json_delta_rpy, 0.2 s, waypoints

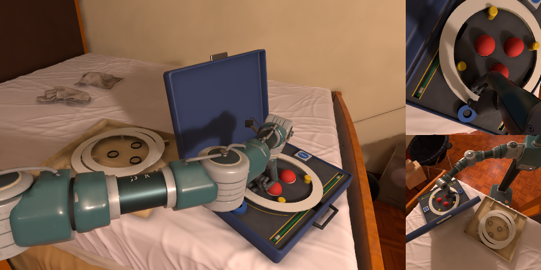R 442 -579 66, -44 58 -68, 42 -54 -73, 5, tips 15 37 123, 23 59 125, 7 57 125, -10 43 56, -22 41 51. Base. Camera -179 -452 648, 85 2 -53, 5 -100 4

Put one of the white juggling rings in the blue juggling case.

{"arm": {"position": {"x": 0.7, "y": -0.5, "z": -2.3}, "rotation": {"roll": -0.3, "pitch": -0.2, "yaw": 0.0}, "grip": 0.00, "thumb": {"thumb_x": 1.4, "thumb_y": 9.5, "thumb_z": -2.9}, "index": {"index_x": -1.1, "index_y": -6.5, "index_z": -2.5}, "middle": {"middle_x": -0.6, "middle_y": -7.3, "middle_z": -3.7}, "ring": {"ring_x": -0.1, "ring_y": 0.2, "ring_z": -0.4}, "little": {"little_x": 0.7, "little_y": -0.9, "little_z": 0.8}}}
